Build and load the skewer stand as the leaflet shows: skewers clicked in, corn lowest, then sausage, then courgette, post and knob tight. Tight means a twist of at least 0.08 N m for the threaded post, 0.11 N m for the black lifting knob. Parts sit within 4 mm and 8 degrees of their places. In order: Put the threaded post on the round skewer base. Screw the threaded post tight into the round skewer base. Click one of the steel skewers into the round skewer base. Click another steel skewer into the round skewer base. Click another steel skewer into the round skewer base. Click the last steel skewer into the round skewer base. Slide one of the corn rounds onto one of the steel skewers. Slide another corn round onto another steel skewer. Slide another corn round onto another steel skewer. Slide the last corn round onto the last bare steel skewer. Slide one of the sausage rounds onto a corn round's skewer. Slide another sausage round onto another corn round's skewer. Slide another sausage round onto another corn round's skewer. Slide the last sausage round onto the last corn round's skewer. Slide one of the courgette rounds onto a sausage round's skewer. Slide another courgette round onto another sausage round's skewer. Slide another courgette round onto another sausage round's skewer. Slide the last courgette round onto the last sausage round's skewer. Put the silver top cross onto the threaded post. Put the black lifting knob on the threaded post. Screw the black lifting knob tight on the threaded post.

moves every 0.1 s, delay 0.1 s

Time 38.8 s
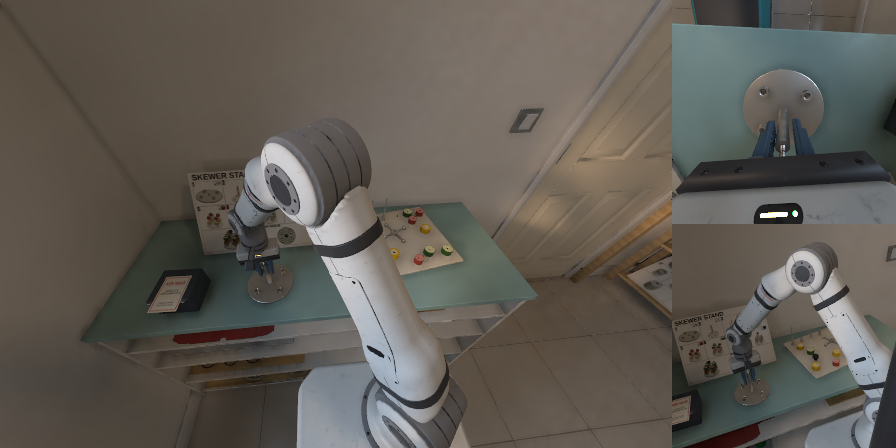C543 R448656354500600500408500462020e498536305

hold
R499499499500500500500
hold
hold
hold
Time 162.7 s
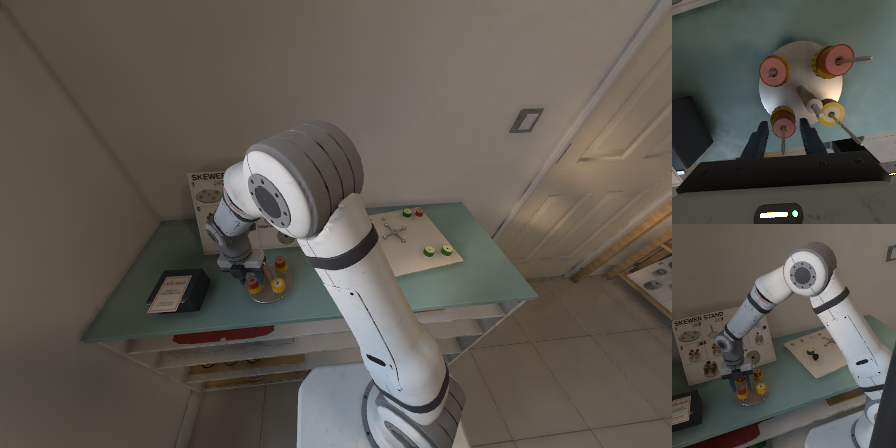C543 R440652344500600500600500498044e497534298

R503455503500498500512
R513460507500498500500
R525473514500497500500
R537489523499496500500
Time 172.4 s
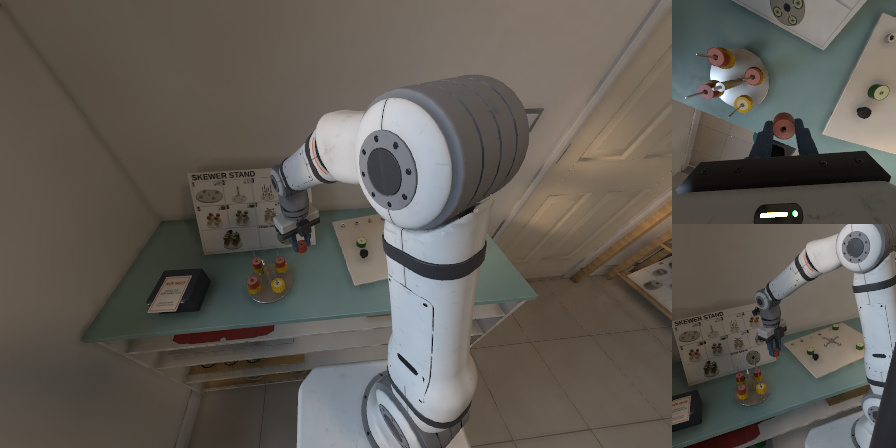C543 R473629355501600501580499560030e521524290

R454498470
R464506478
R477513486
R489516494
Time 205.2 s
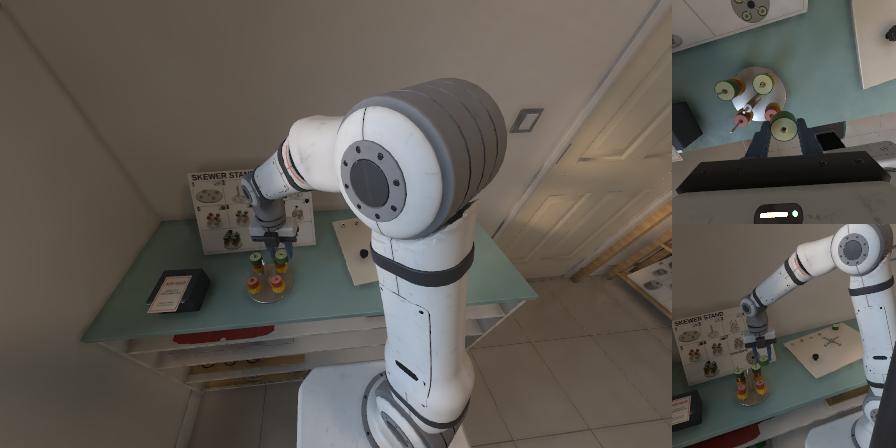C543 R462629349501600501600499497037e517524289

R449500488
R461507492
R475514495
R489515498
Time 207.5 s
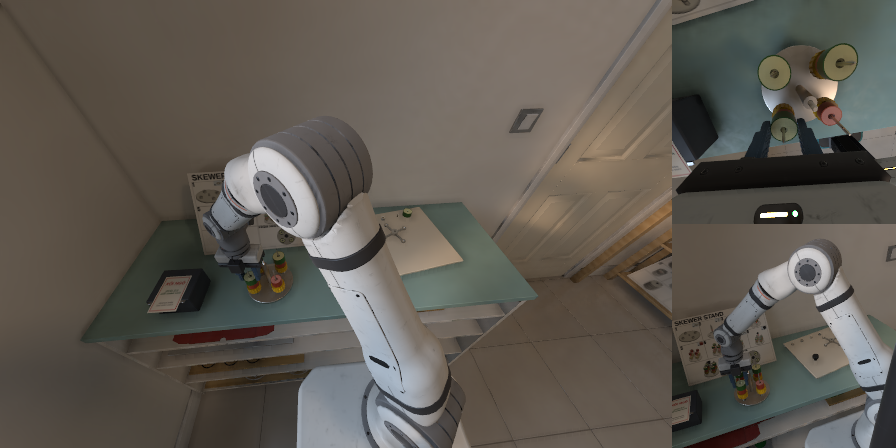C543 R440649344500600500600500498037e497534298

hold
R500500500500500500514
hold
hold
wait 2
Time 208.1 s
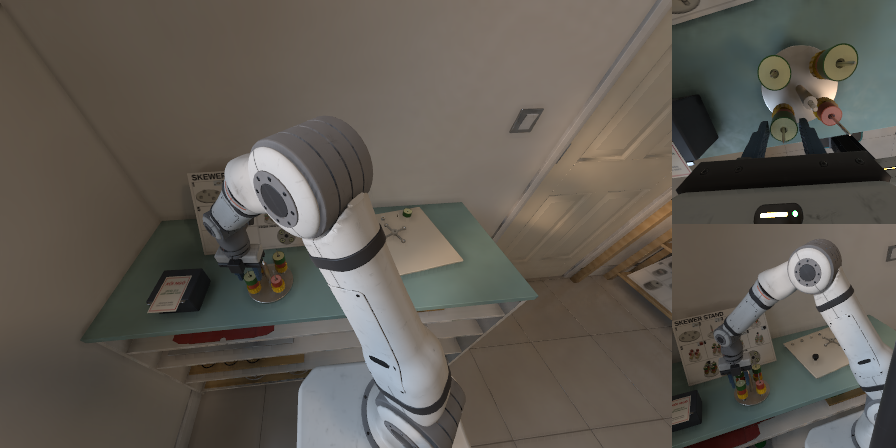C543 R440649344500600500600500498051e497534298

hold
hold
R500492500
R501483500
R502470501
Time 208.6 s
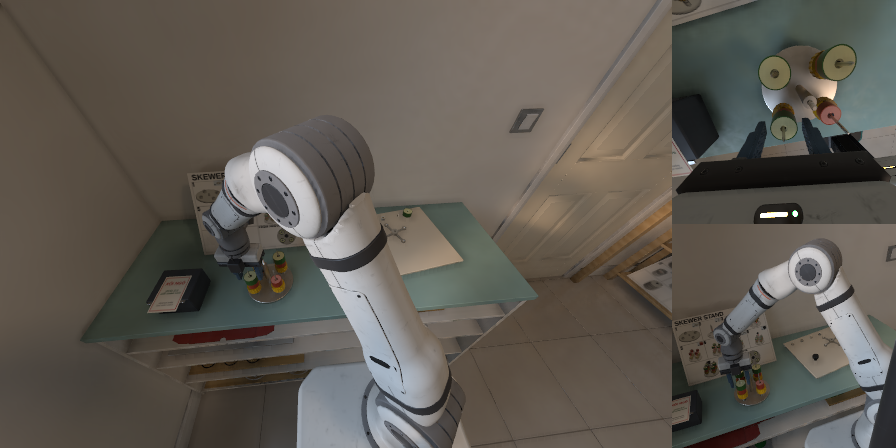C543 R440646344500600500600500498051e499533297

R505463503500501500512
R515468510500502500500
R528481518
R539494526499503500500
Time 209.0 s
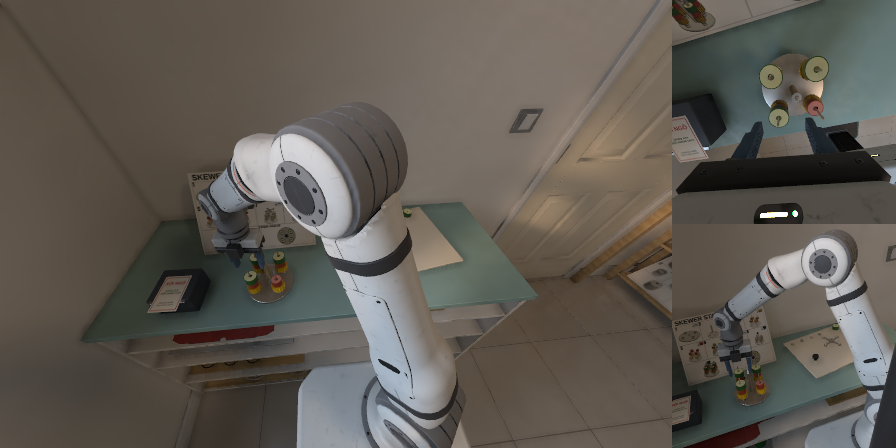C543 R444635347500600501600500497063e504529295

R545501530499504500500
R548504531500504499500
R549504531501504499500
R549504531501504499500
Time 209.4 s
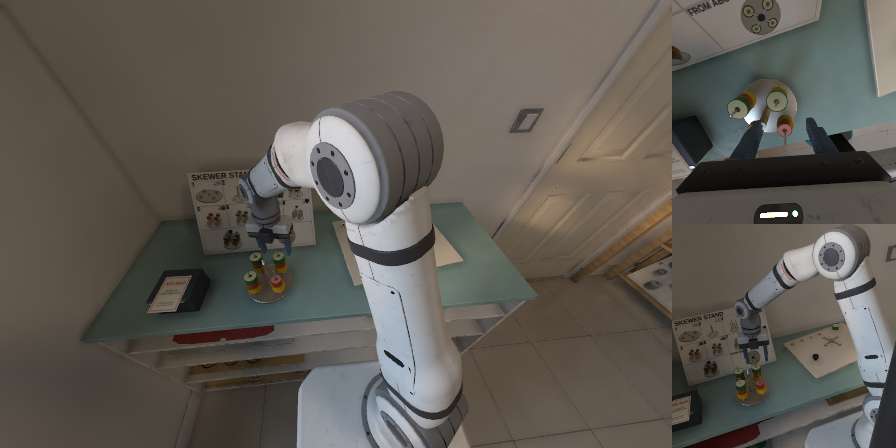C543 R462635358500600500600500492063e511528297

R549503532500505500500
R549504533500505500500
R549504533500505500500
R549504533501505499500
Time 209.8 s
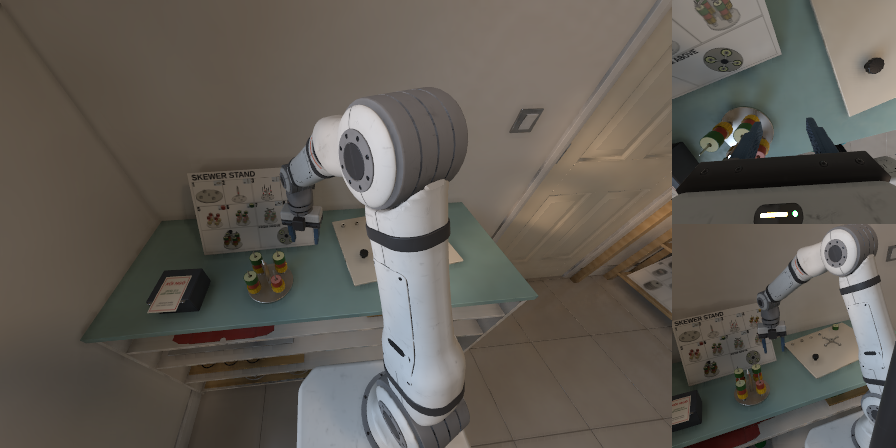C543 R484637373499600500599501485063e519528303

R548504533501505499500
R548504533500505499500
R549504533500505499500
R549504533500505499500
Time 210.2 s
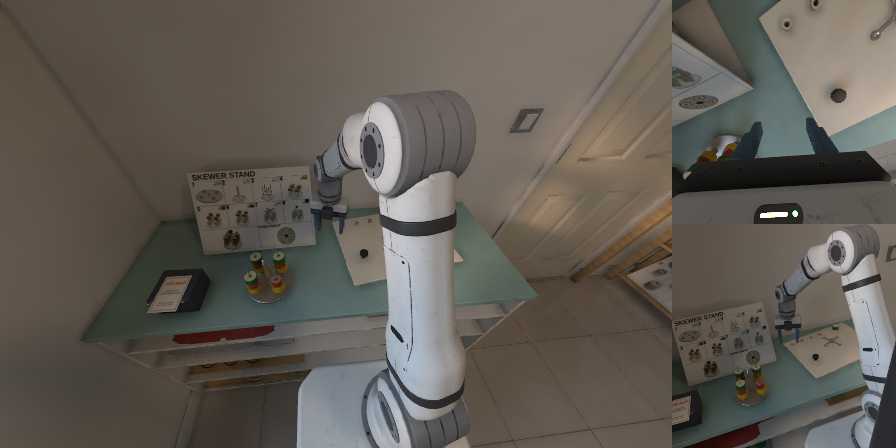C543 R501638385500600499598500478063e524530309

R549503532501505500500
R548504532501505500500
R548505532501505499500
R548505532500505499500
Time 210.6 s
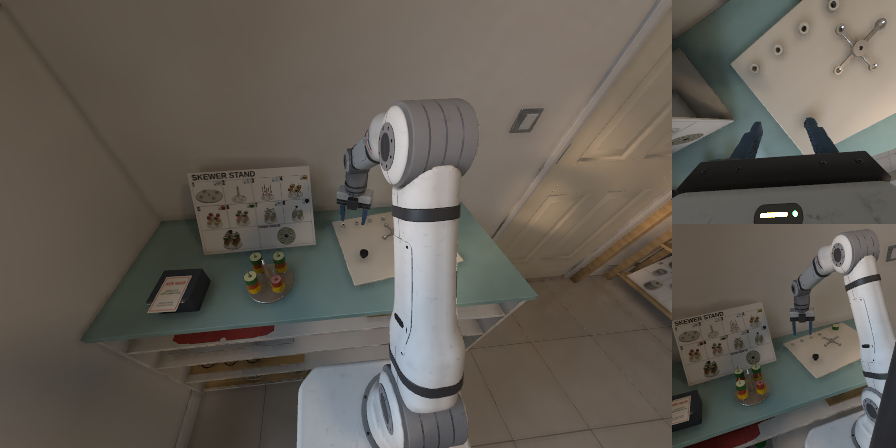C543 R521640398499600500596501472063e530533317

R548504531500504500500
R549503531500504500500
R549504531500504499500
R548504532501504499500
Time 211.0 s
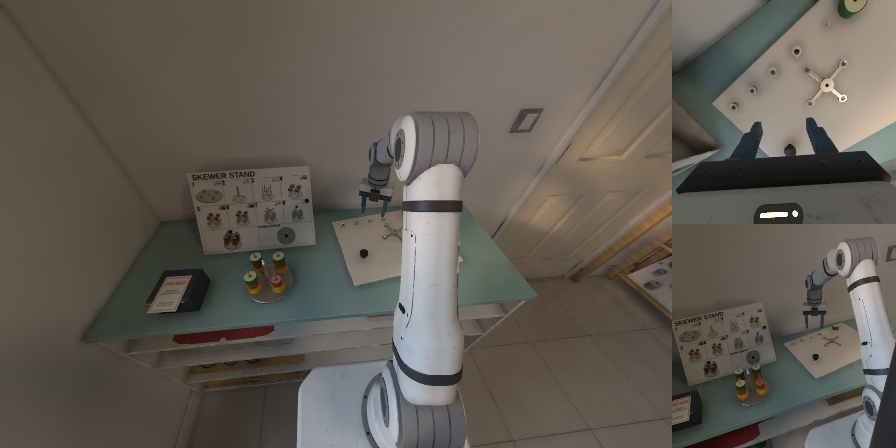C543 R541641411500600500594500466063e538540327

R548504532501504500500
R548504532
R548505532500503499500
R548506532
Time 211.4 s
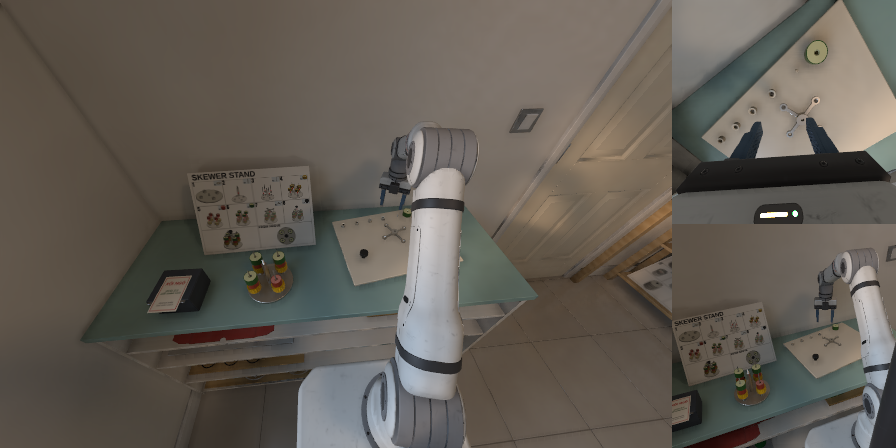C543 R562643425500600500592500461063e549552339

R547506531
R541515527501500500500
R533526522
R521531514
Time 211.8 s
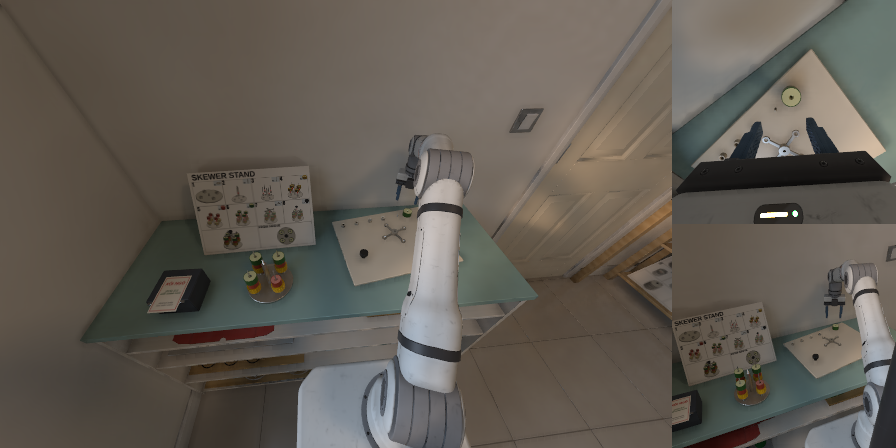C543 R579649436500600500592500460063e558567349

R510529507
R503522502
R501516500
R501508500
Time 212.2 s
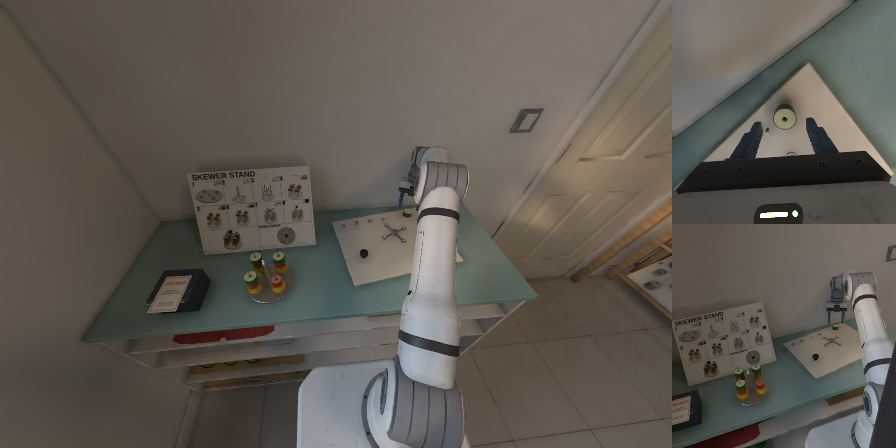C543 R582659438500600500592500460063e560573352

R500503500
hold
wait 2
R500506499500500500490
R500513499
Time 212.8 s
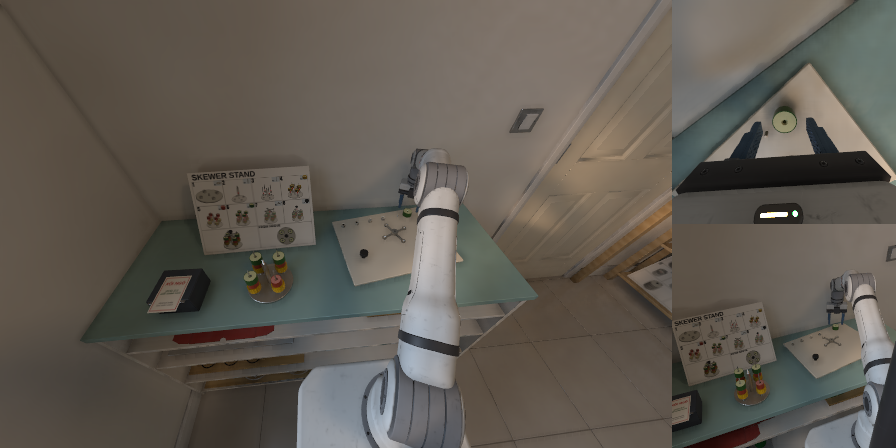C543 R582660438500600500592500460063e560573352

R500515499
R500511500
R500505499
hold
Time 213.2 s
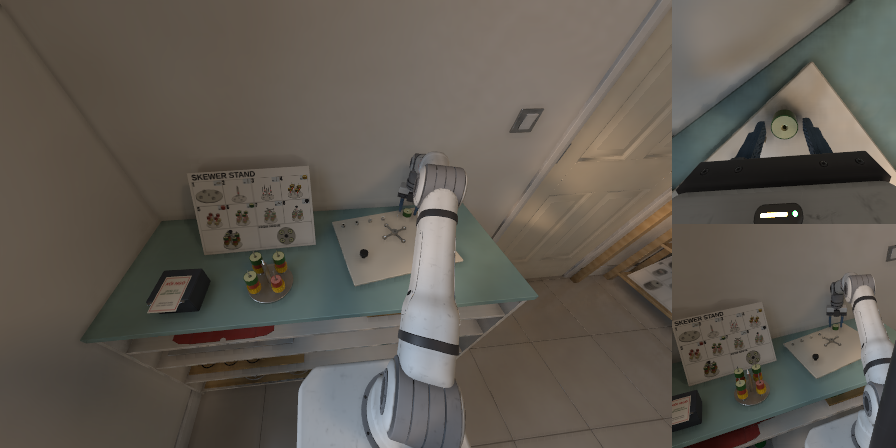C543 R582665438500600500592500460053e560575353

R500500500
R500500500500500500460
R500500500500500500460
R500500500500500500460
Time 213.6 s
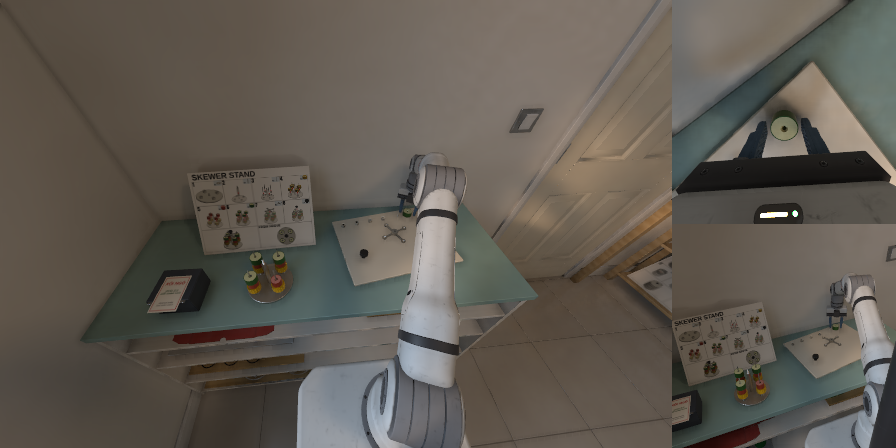C543 R582665438500600500592500460044e560575353

R500500500500500500463
hold
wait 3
R500490500
R500478499
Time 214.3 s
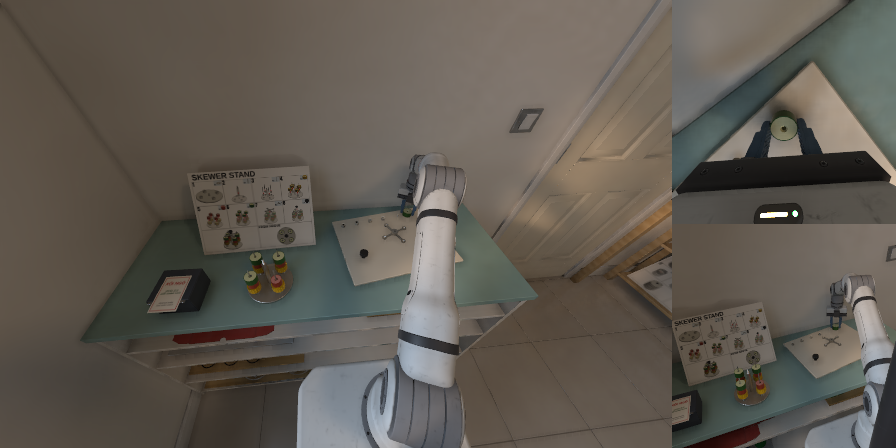C543 R582665438500600500592500460036e560575353

R494465495500498500500
R486461490500496500500
R473467481500493500500
R464477472500491500500
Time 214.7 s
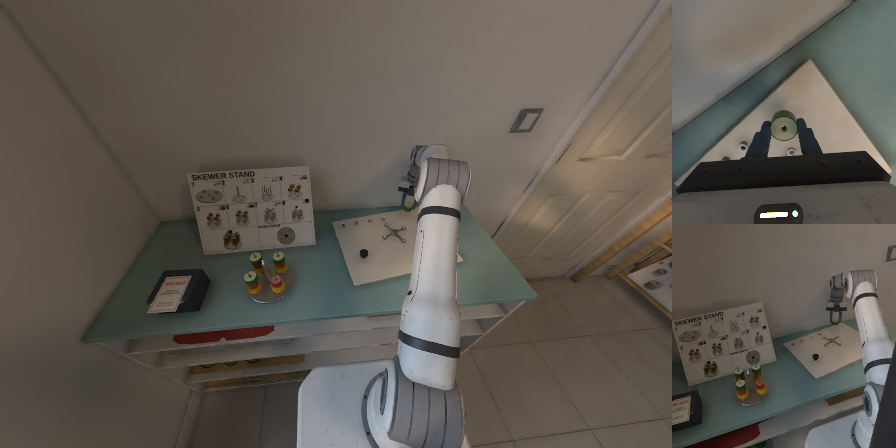C543 R580654436500600500593500463036e558568350

R456485466499490500500
R454488465499489500500
R454490466499488500500
R455491466500487501500
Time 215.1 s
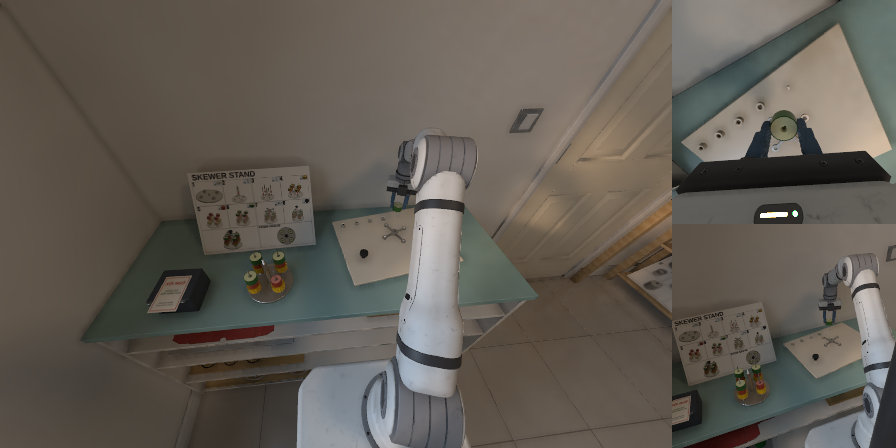C543 R561646422501600500598499478036e547549337

R455490466500486501500
R455490465500486500500
R454490465499486500500
R454490465499485500500
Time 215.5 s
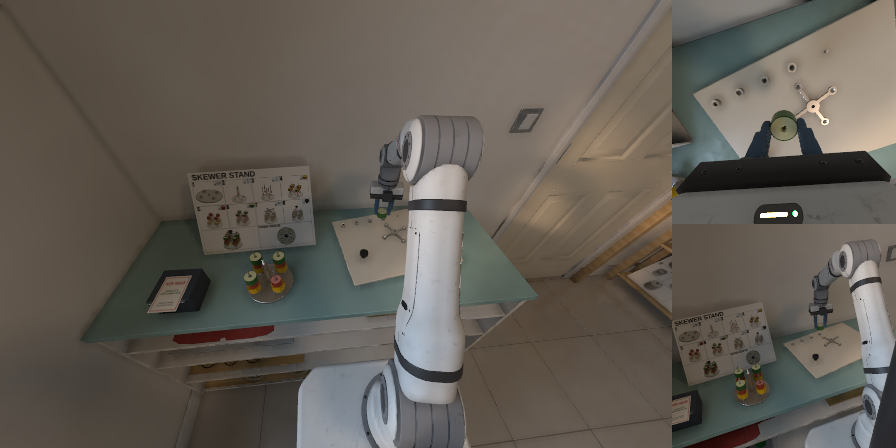C543 R545643410500600501600500494036e541540328

R455490466499485501500
R455490466500485501500
R455491465500485500500
R454491464500485500500
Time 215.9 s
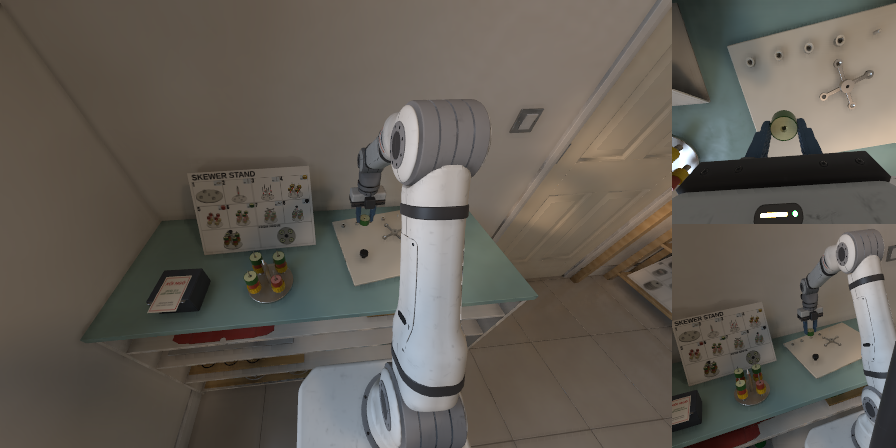C543 R524639394500600501598500518036e532531313

R454490465499486500500
R455490466499486501500
R455490466499486501500
R454491466500487501500
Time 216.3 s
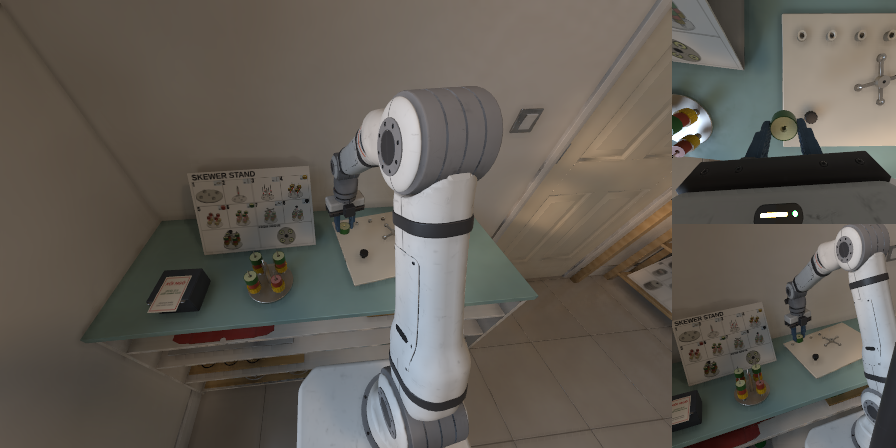C543 R508636382501600500594499535036e528528305

R454491466500488500500
R454491466499488500500
R454491466499489500500
R453491467499491501500
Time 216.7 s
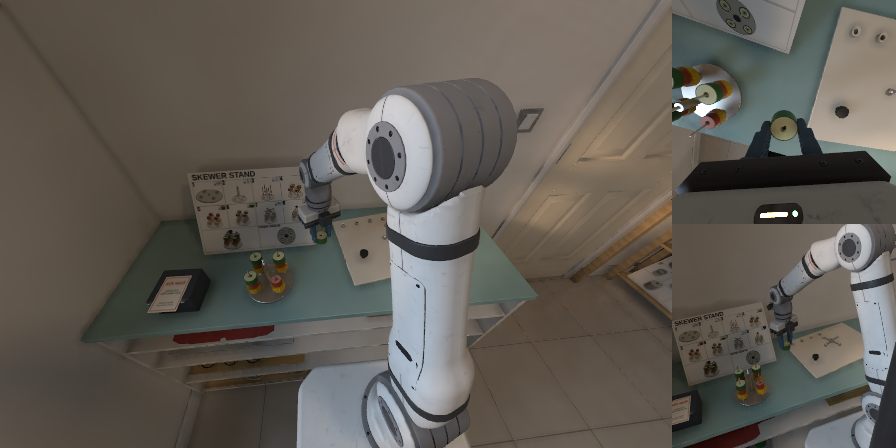C543 R490632368501600500586499551036e524525296

R453492466500494501500
R454492466500496501500
R457496467
R461500470
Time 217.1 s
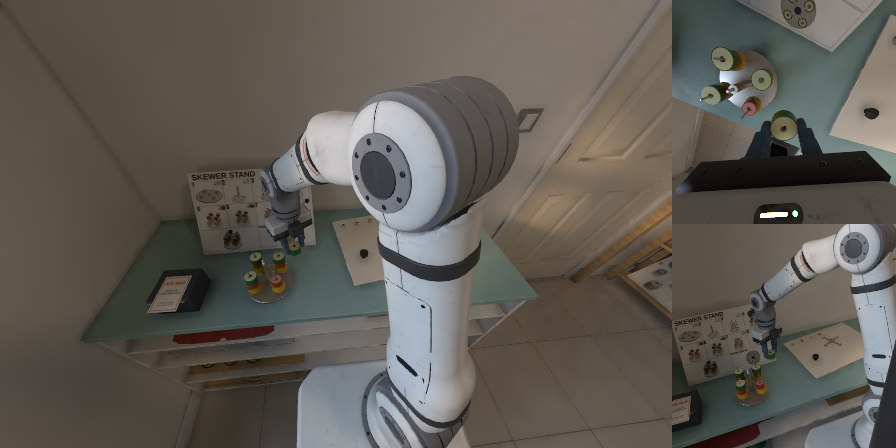C543 R471629354500600501580499560036e520524290

R471508479
R482513487
R492515495
R497513499
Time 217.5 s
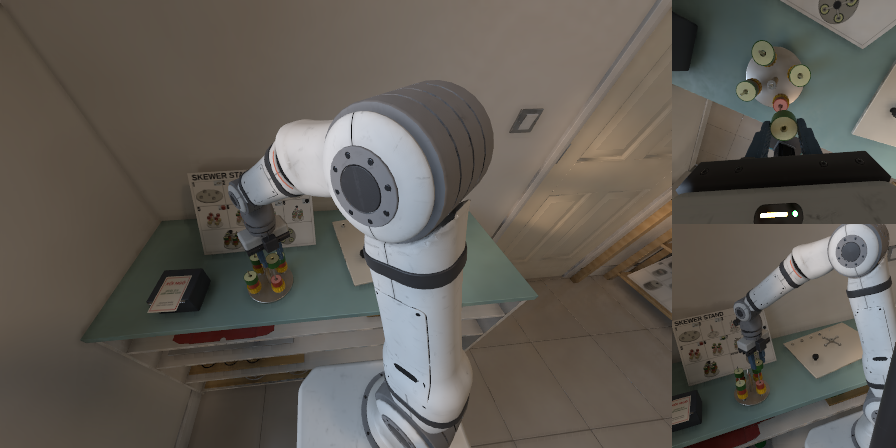C543 R459632345500600500580500560036e515525289

hold
R500503500
hold
hold
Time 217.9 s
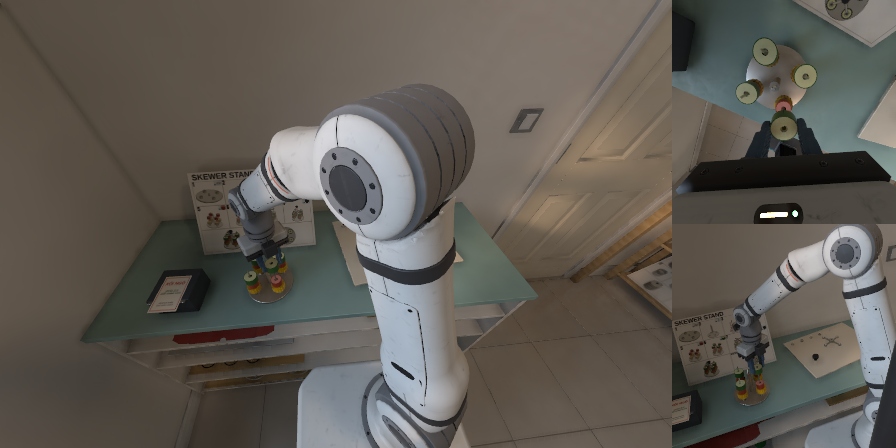C543 R458635345500600500580500560036e514525290

hold
R500506500
R500513500
R500521500
R500525500
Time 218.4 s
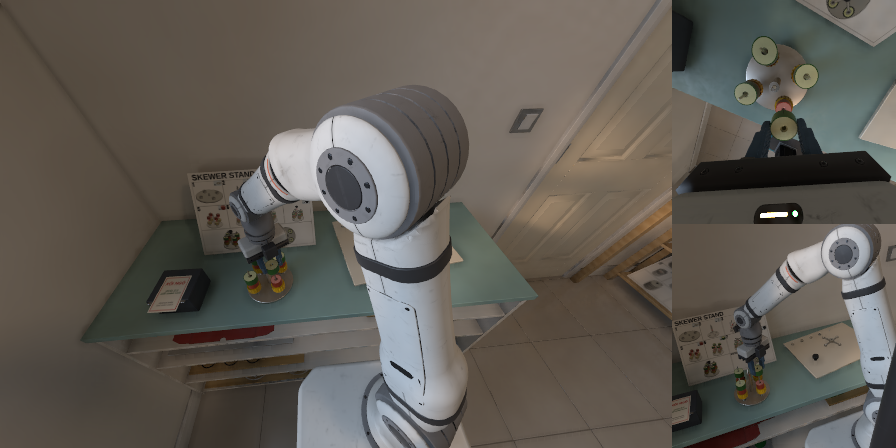C543 R458638345500600500580500560036e512526292

R500526500
R500522500
R500516500
R501510500
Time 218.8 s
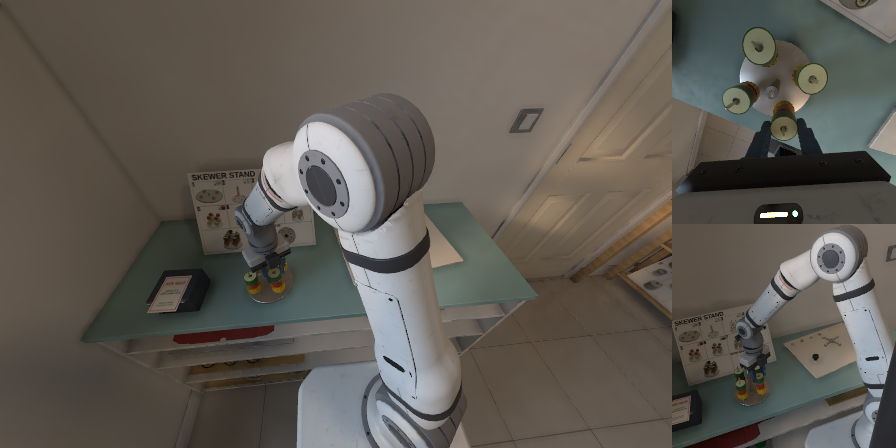C543 R458647345500600500580500560036e509528295

R501505500
hold
R500502500
hold
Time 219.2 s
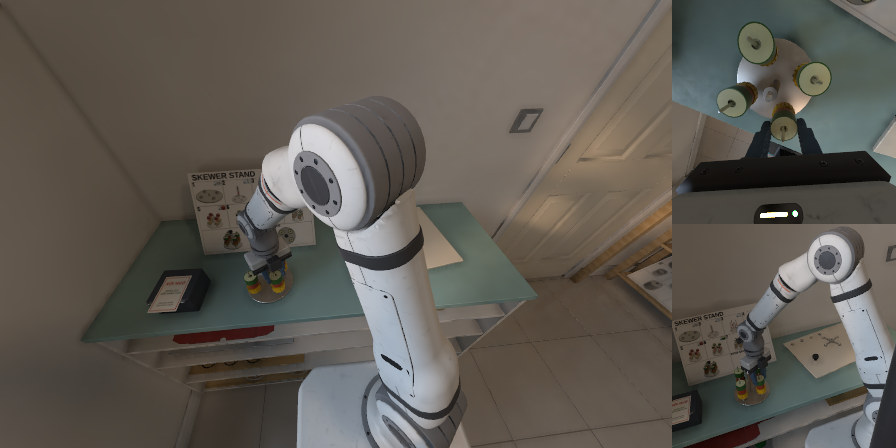C543 R458649345500600500580500560036e508529296

hold
R500500500
hold
hold
hold
R500500500500500500514
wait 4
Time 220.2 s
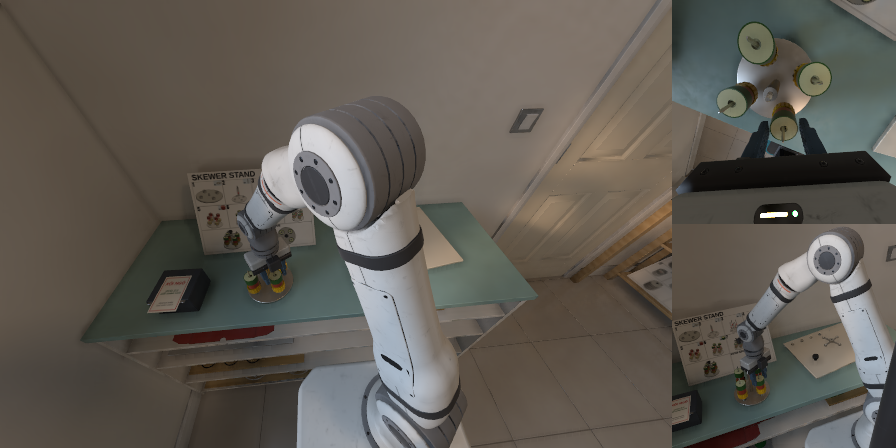C543 R458649345500600500580500560048e508529296

hold
R500496500
R500488500
R501477500
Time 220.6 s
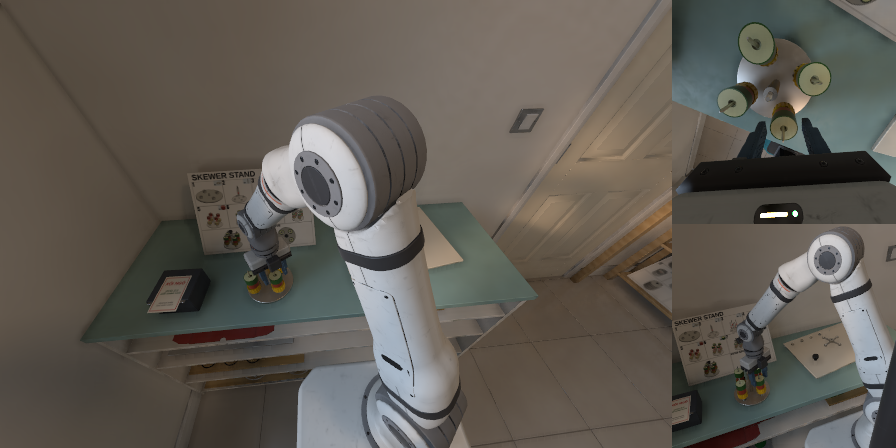C543 R458648345500600500580500560050e508529296

R504466501500502500500
R510464506500504500506
R522474514500506499500
R534488521499509499500
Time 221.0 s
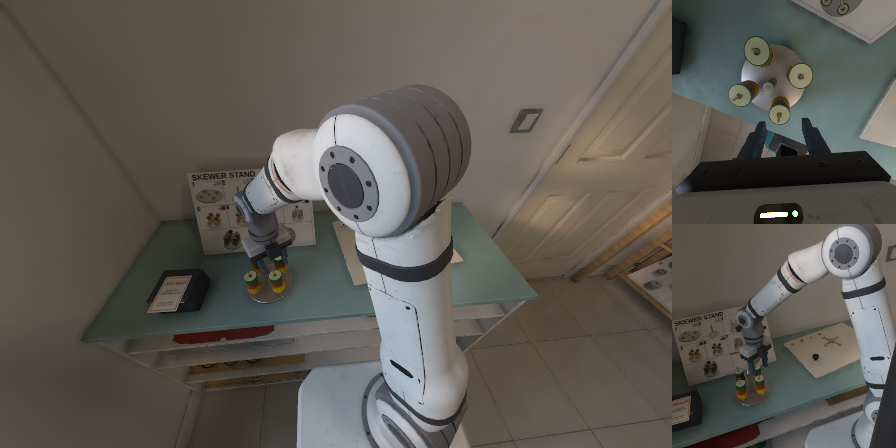C543 R461636346499600501582500557051e514525291

R544499526499511500500
R548504529500513500500
R550506530501515500500
R549506531500516499500
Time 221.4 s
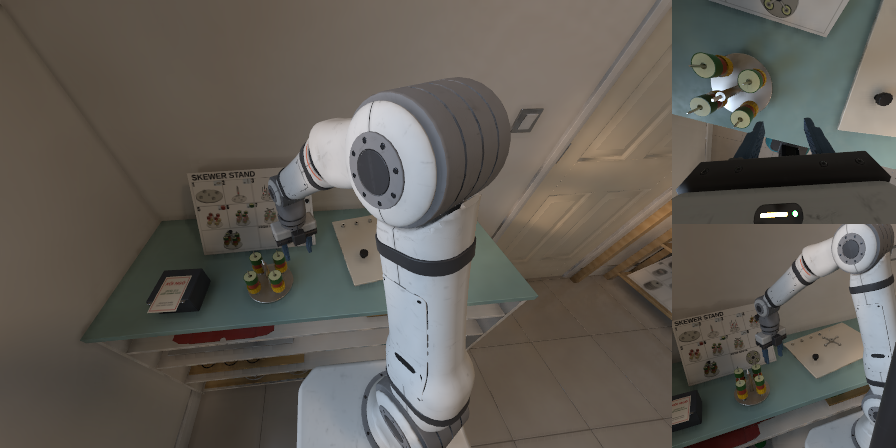C543 R481635358499600500592501540056e521524293

R549506531500516499500
R549505531500516499500
R549505531501517499500
R549505531501517499500
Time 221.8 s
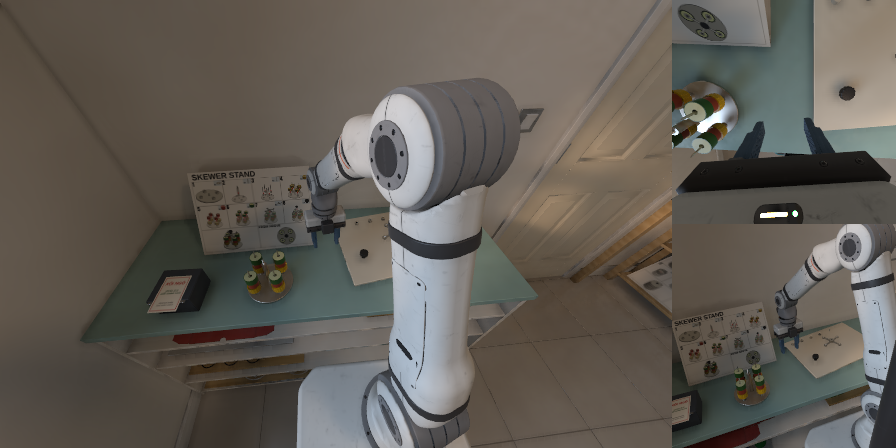C543 R500638371500600500598500518056e526526299

R549505532501517500500
R549506532500517500500
R550505532500516499500
R550506532500515499500
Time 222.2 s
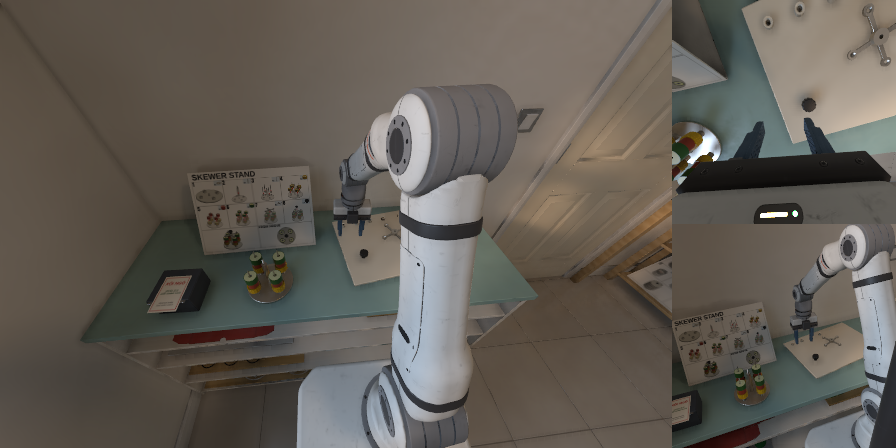C543 R520640383499600500600501495056e532529308

R550506531501514499500
R550506531501512499500
R550506531500510499500
R550507531500508500500
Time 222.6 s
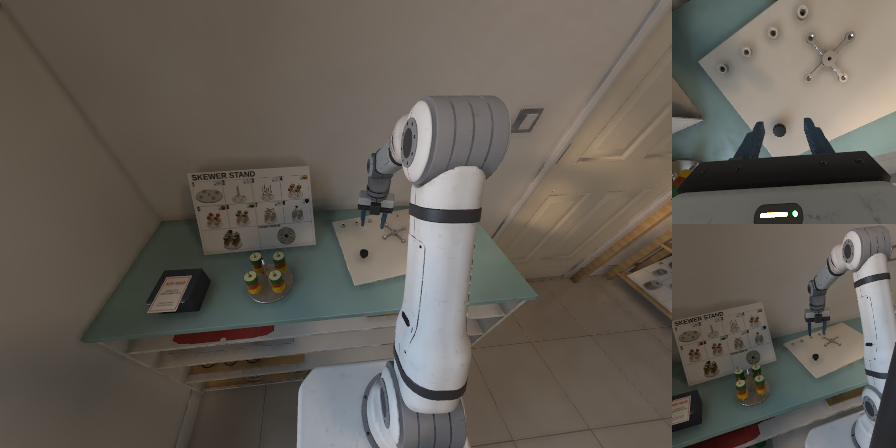C543 R541642396500600500598500478056e539534318

R550508531
R546512529
R538522524
R527530517
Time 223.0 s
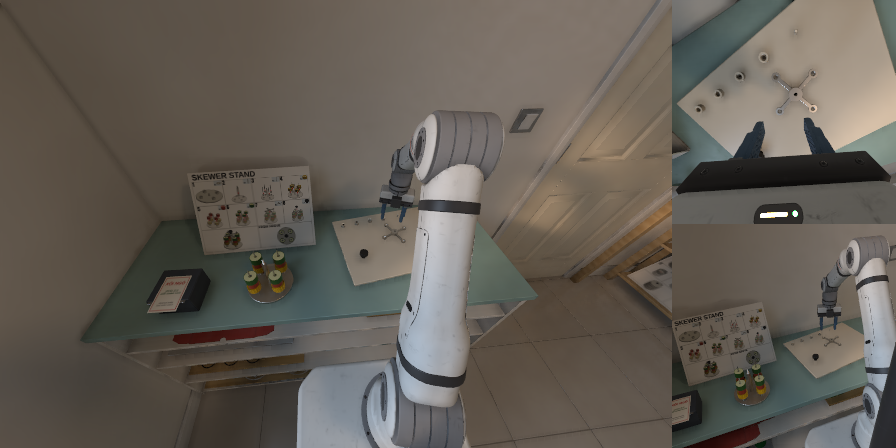C543 R559647407499600499597500474056e547541329

R515531509
R506526503
R501519500
R500513500
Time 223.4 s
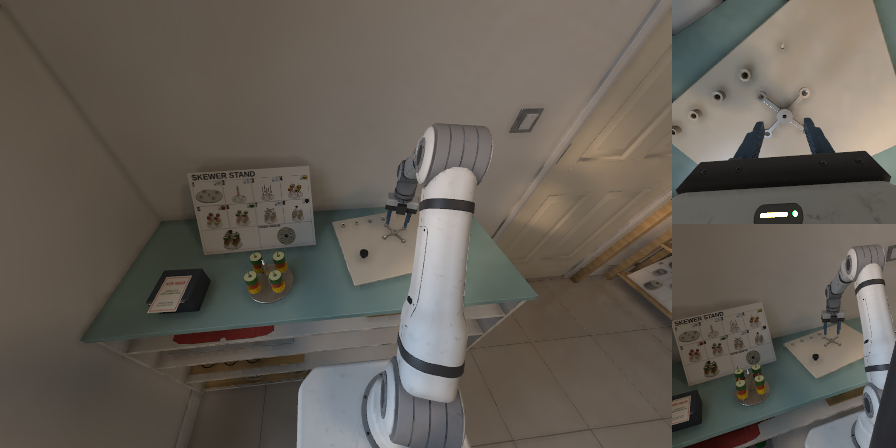C543 R563658410500600500597500474056e550546334

hold
hold
hold
R500508499500500500490
R501516499
